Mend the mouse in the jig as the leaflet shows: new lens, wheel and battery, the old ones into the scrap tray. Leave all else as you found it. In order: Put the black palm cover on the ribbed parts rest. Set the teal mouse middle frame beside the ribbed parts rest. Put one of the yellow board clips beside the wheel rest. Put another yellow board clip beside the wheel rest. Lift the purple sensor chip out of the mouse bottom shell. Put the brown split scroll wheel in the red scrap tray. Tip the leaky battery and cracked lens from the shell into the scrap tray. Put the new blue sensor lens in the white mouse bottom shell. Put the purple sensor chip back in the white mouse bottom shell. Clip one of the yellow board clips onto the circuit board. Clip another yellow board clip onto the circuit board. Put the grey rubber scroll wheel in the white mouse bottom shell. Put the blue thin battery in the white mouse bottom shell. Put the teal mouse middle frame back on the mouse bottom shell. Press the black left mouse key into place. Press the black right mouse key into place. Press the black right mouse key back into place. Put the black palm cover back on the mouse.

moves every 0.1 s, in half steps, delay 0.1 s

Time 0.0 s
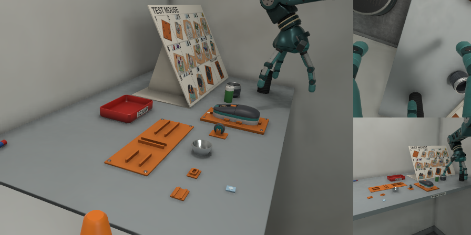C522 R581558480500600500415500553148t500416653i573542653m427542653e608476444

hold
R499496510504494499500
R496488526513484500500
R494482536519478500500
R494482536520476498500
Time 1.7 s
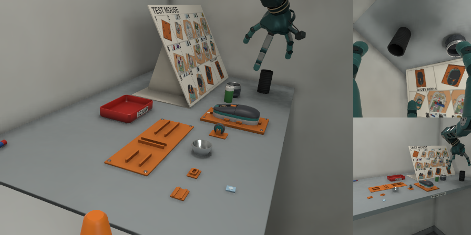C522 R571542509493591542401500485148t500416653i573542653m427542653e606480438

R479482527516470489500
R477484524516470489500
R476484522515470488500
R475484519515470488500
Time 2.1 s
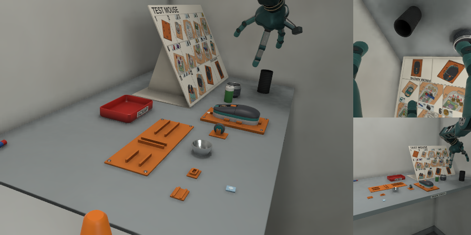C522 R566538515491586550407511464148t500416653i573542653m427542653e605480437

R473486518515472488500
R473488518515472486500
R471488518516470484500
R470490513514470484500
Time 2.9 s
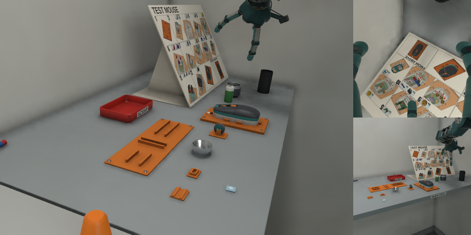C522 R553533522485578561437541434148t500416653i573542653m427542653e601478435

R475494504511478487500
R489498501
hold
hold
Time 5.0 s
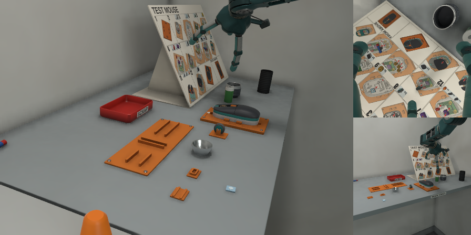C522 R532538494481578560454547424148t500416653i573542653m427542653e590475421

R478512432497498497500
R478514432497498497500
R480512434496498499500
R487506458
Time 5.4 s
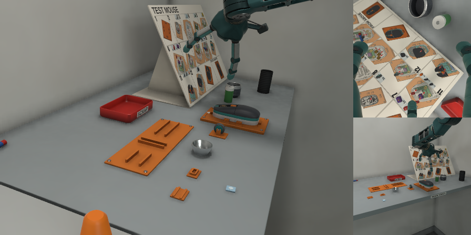C522 R528541478482579558456546423148t500416653i573542653m427542653e587474414

hold
hold
hold
hold
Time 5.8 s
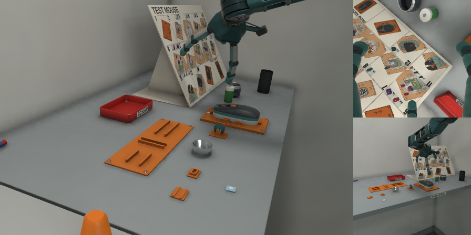C522 R526542473481580557457546422148t500416653i573542653m427542653e585473411

hold
R504502489493498496500
R511504478487496494500
R520504473484494492500
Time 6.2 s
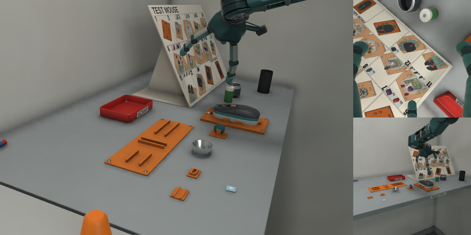C522 R526542472482581555458544421148t500416653i573542653m427542653e587476411

R523504470480492491500
R524506466478492491500
R523504461478492491500
R521502461476490490500
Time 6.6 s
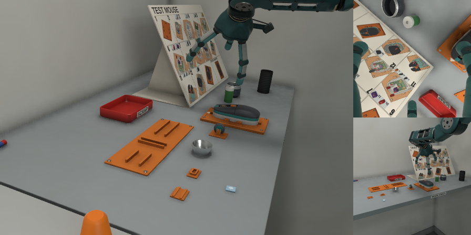C522 R531544465485589542465535413148t500416653i573542653m427542653e596487408

R521504461476490490500
R525508464477492488500
R523514470478494489500
R517518474480494491500
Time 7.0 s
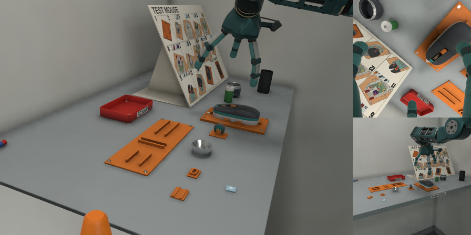C522 R536545456490596525473521406148t500416653i573542653m427542653e601491408

R515522475480494491500
R515522473478492491500
R515522473478492491500
R514520477482494492500
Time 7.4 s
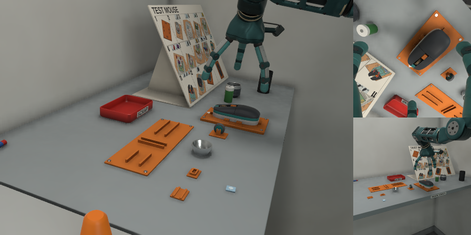C522 R540550450496600509479508402148t500416653i573542653m427542653e602492408

R509512486489496494500
hold
hold
hold
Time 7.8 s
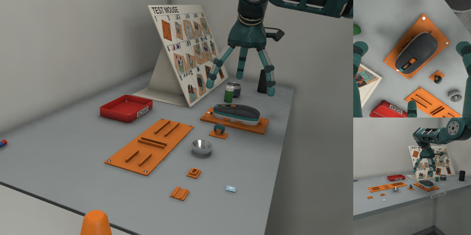C522 R542552446500600500483500401148t500416653i573542653m427542653e602492409

R501500503
B500500502
R503500505500502500500 B500500504
R503500505 B500500507
R504500508500502500500 B500500509
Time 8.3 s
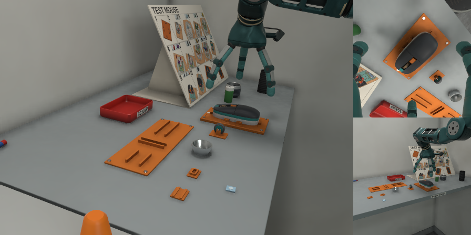C522 R542552446500600500483500402148t500416653i573542653m427542653e602492409

R506500508500502500500 B500500510
R506500513500502500500 B500500512
R509500518500504500500 B500500514
R510500520500506500500 B500500515
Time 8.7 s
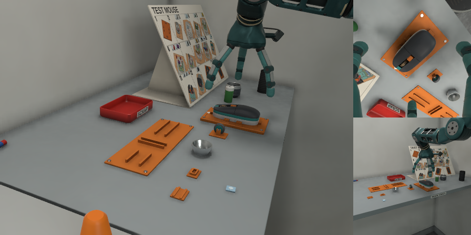C522 R541552444500600500484500401148t500416653i573542653m427542653e601492408

R511500525500506500500 B500500516
R512500527500506500500 B500500518
R514500528500506500500 B500500520
R515500530500506500500 B500500521
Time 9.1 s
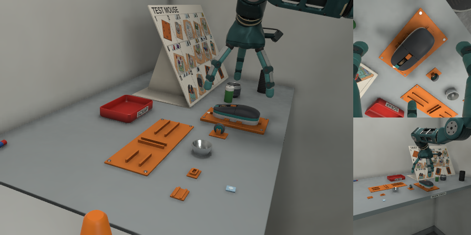C522 R540552443500600500485500401148t500416653i573542653m427542653e601492407

R516500533500506500500 B500500521
R519500538500508500500 B500500522
R518500540500510500500 B500500523
R518500540500508500500 B500500524
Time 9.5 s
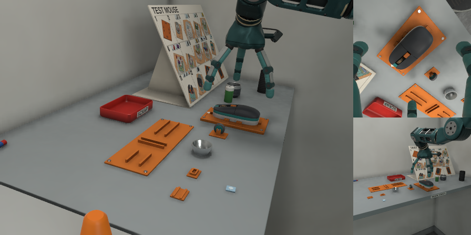C522 R540552442500600499486500401148t500416653i573542653m427542653e601492406

R520500540502508501500 B500500524
R520500540502510501500 B500500524
R520498542500510500500 B500500524
R522498543500510500500 B500500524
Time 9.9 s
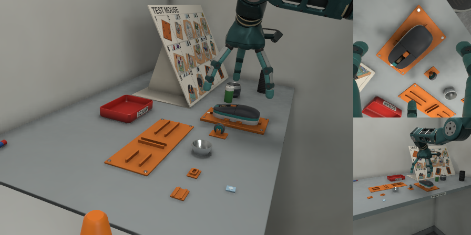C522 R540552441500600500486500401148t500416653i573542653m427542653e600492404

R522500543500508500500 B500500523
R522502543501508498500 B500500523
R520500542501510498500 B500500522
R518498542500510500500 B500500521
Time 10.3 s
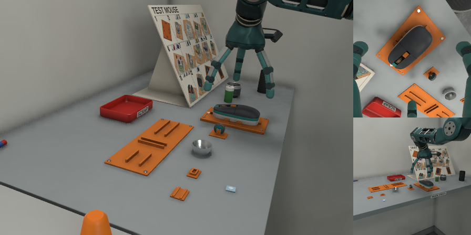C522 R540552441501600500487500401148t500416653i573542653m427542653e600492404

R518500540500510500500 B500500520
R519500538502508501500 B500500520
R517500537502508501500 B500500519
R516500535500508500500 B500500517
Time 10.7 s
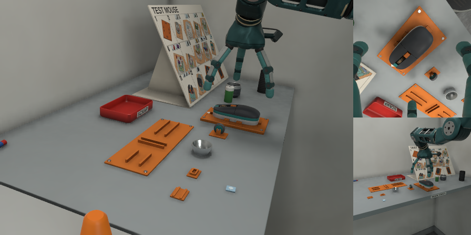C522 R540552442500600500486500401148t500416653i573542653m427542653e600492403

R516500533500506500500 B500500515
R515500530500506500500 B500500513
R514500528500506500500 B500500512
R513500525500506500500 B500500510
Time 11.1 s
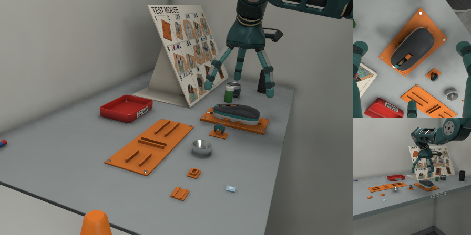C522 R540552443500600500485500401148t500416653i573542653m427542653e600492403

R510500520500504500500 B500500508
R509500518500504500500 B500500506
R508500515500504500500 B500500504
R506500513
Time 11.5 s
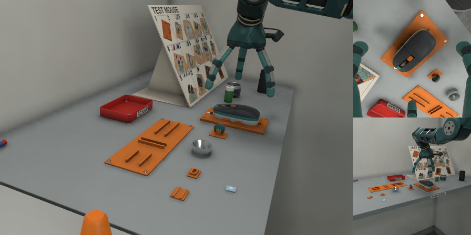C522 R541552444500600500484500401148t500416653i573542653m427542653e600492404

R505498510500502500500 B500500501
R506500508 B501500502
R509500505500502500500 B503500503
R511500504 B504500505
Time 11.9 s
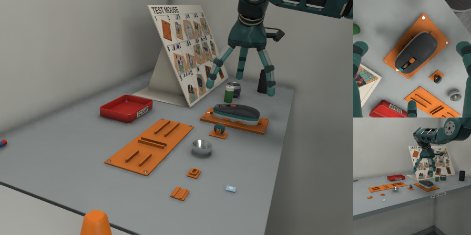C522 R542552446500600499483499401148t500416653i573542653m427542653e600492405

R513500506501502498500 B505500507
R516500508 B506500509
R520500509500502500500 B507500510
R523500512500504500500 B509500511
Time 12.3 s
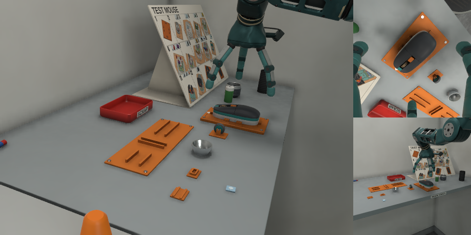C522 R541552445501600500484500401148t500416653i573542653m427542653e600494404

R527500515500504500500 B510500512
R530500518500504500500 B511500514
R534502520500504500500 B512500516
R537500521500506500500 B513500517
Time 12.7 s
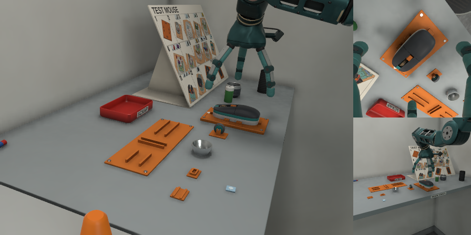C522 R541552444500600500485500401148t500416653i573542653m427542653e599497402

R539500521500506500500 B513500518
R542500527500506500500 B514500519
R546502528501506498500 B515500520
R545500530501508498500 B516500521
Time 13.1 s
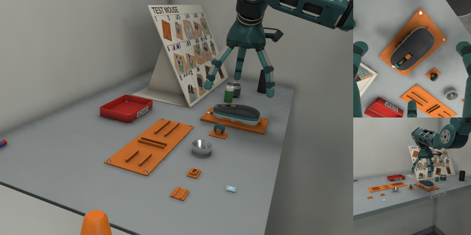C522 R540552443500600500486500401148t500416653i573542653m427542653e599500400

R547500530500508500500 B516500522
R548500533500508500500 B516500522
R550500533500508500500 B516500522
R552500534500508500500 B517500522
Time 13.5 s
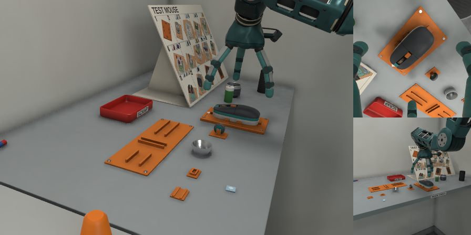C522 R540552442500600500486500401148t500416653i573542653m427542653e597503398

R554500535501508498500 B517500523
R551502536501510498500 B517500523
R549500535502510501500 B517501523
R551500536502508501500 B517500522
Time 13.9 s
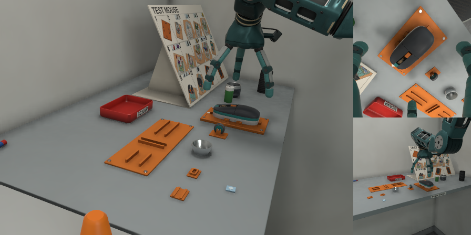C522 R539552442500600500486500401148t500416653i573542653m427542653e595505395

R551500536501508498500 B516500520
R551500536501508498500 B515500521
R548500533500508500500 B515500521
R546500532500508500500 B515500519
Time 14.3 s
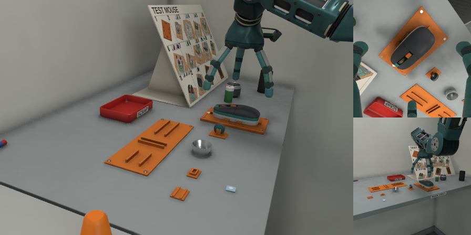C522 R540552443500600500487500401148t500416653i573542653m427542653e593507392

R544500532500508500500 B514500519
R540500530500508500500 B513500518
R541500528501508498500 B513500516
R539498528501508498500 B512500515
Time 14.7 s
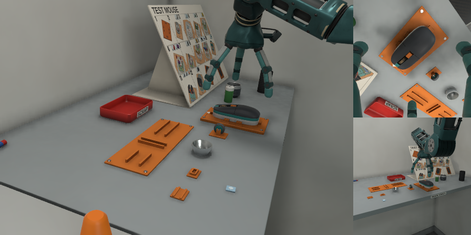C522 R539552443500600499486499401148t500416653i573542653m427542653e591508390

R534500526500506500500 B510500514
R530500523500506500500 B509500513
R531500521502506501500 B509500511
R527500520502504501500 B508500509
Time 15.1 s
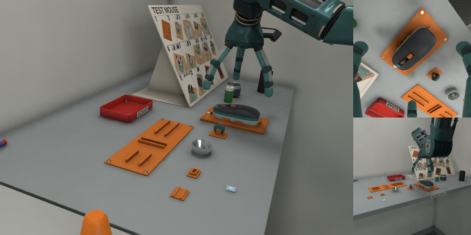C522 R540552444500600500485500401148t500416653i573542653m427542653e589509388

R522500518500504500500 B506500507
R516500514500504500500 B504500506
R513500511501504498500 B503500504
R512500508 B502500502
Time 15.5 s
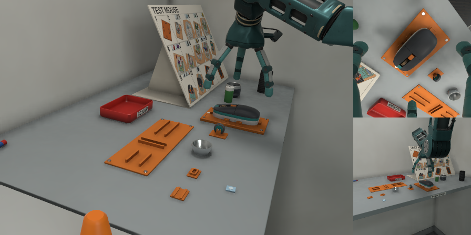C522 R540552445500600500484500401148t500416653i573542653m427542653e588509387

R508498507500502500500
hold
R501500503
hold
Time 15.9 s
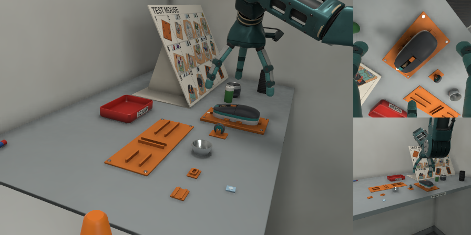C522 R541552445500600500483500401148t500416653i573542653m427542653e588509387

hold
R500500500
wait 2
R508506503496492507500
R516514508491486516500
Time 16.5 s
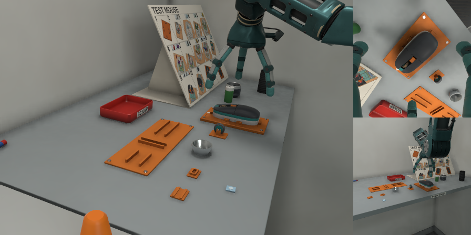C522 R541552446500600500483500401148t500416653i573542653m427542653e588509387

R522516511489484520500
R522516509489484520500
R520516509489484520500
R520516509490484518500
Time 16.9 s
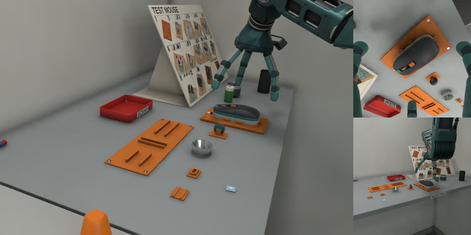C522 R545556447488599491495491401148t500416653i573542653m427542653e593510386

R518516508490484518500
R518516508487482519500
R520516509487482519500
R520516509490484518500
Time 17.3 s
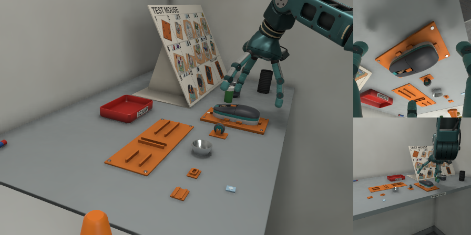C522 R549559449476595480510482402148t500416653i573542653m427542653e597511386

R518516508490484518500
R518514510490486518500
R510508508494492511500
R504504501
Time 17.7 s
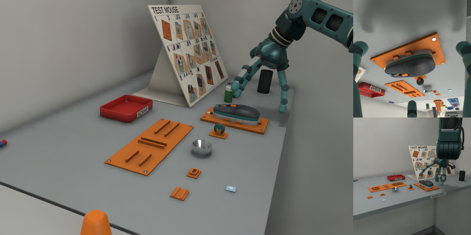C522 R553562451467589469525477406148t500416653i573542653m427542653e599510390

hold
R501500498500500500500
hold
R498498499501502498500t500503500i498499500m502499500
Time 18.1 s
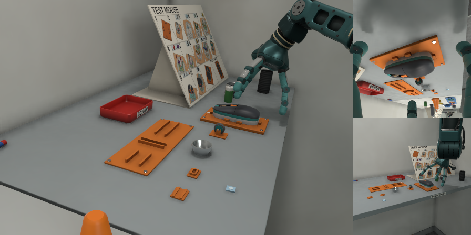C522 R553563451466588468526476406148t500416653i573542653m427542653e599510390

R495494490505510491500t500508500i493496500m507496500
R490490478507520485500t500507501i498499501m502499501
R488486473508526482500t500506502i492495503m508495503
R488484473509526480500t500501500i498499500m502499500
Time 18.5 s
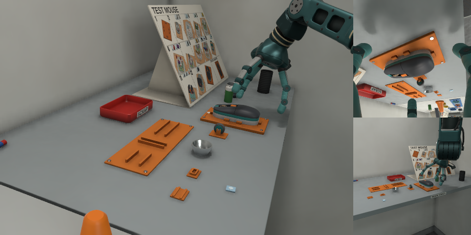C522 R552562449469591473518478404140t500423653i568539653m432539653e599511387

R487484475509526480500i499499499m501499499
R487486475509526480500t500500499i501500498m499500498
R487494475509526480500t500502499i499499499m501499499
R487502475509526480500t500503499i497498499m503498499
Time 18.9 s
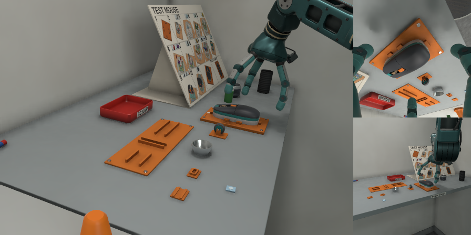C522 R550558443479597486495484401136t500424653i566538653m434538653e599512381

R487504475509526480500t500505501i493496502m507496502
R487502475508526482500t500501500i499500500m501500500
R485502474508526482500t500503501i495497501m505497501
R487502477508524482500t500509501i488493501m512493501
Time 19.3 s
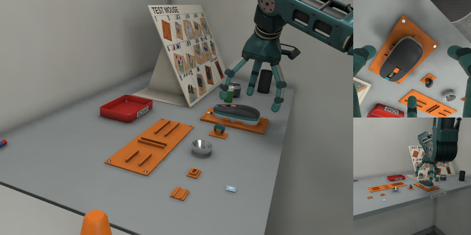C522 R548559438491600496473494404125t500428653i561535654m439535654e596511380

R492502487504514489500t500501500i499499500m501499500
Rt500496499i506503499m494503499
Ri509505498m491505498
hold
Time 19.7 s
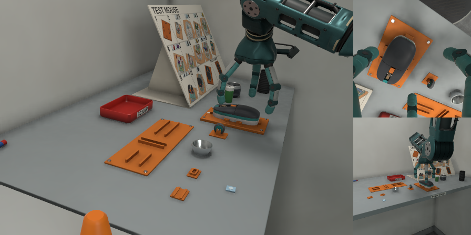C522 R546559435500600500462500407119t500430653i558533654m442533654e593511381

Ri495497500m505497500
Ri490494502m510494502
Ri490494502m510494502
Ri490494501m510494501
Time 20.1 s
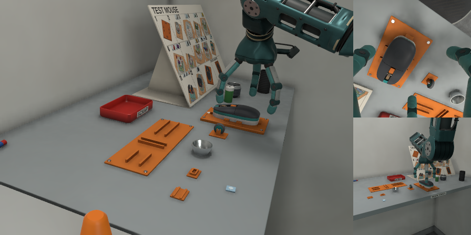C522 R546559435500600500462500407121t500427653i558533653m442533653e593511381

Ri490494501m510494501
Ri490494500m510494500
Ri490494500m510494500
Ri490494499m510494499
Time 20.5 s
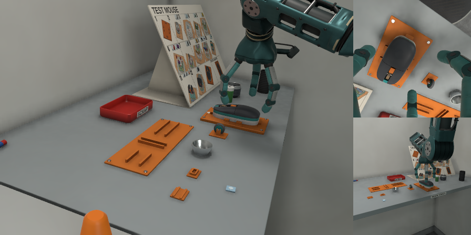C522 R546559435499600500462500407102t500427653i546526655m454526655e593511381

Ri491495499m509495499
Ri492495499m508495499
Ri493496500m507496500
Ri493496500m507496500
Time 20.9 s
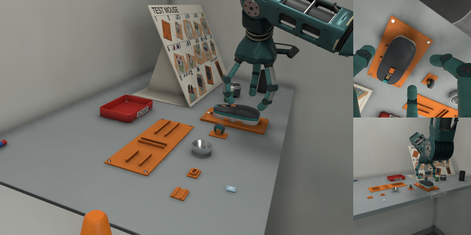C522 R546559435500600500462500407086t500427652i535520654m465520654e593511381

Ri493496500m507496500
R500502500501500498500i493496499m507496499
R501514498i493496499m507496499
R501526498i494496499m506496499
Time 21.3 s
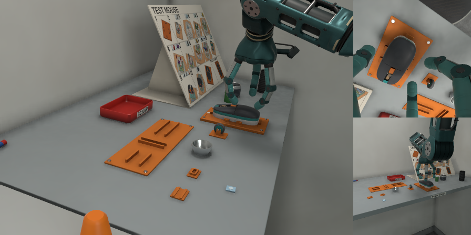C522 R546559435500600500462500407073t500427652i527515654m473515654e593511381

R501530498
R498528499
R498524499
R500518500
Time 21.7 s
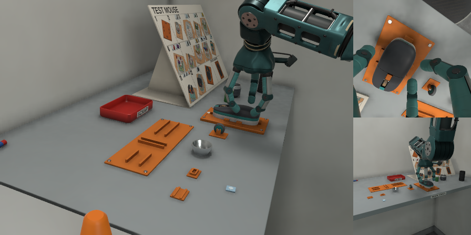C522 R546565435500600500462500407064t500427652i521512653m479512653e593511380

R500514500
R500512500
R500508500
hold
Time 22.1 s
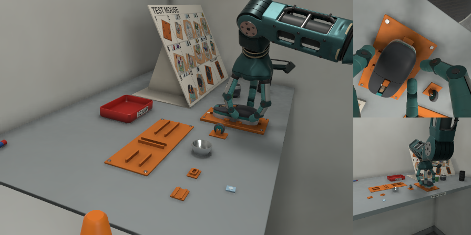C522 R546569435500600500462500407064t500427652i520512653m480512653e593511380

hold
hold
R501498503
R503498505
R503500503
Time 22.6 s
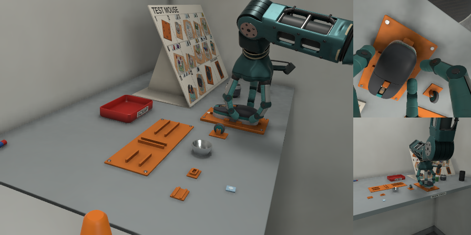C522 R546569435500600500462500407064t500427652i520512653m480512653e593511380

hold
hold
hold
Rt500515501i495497501m506497500
hold
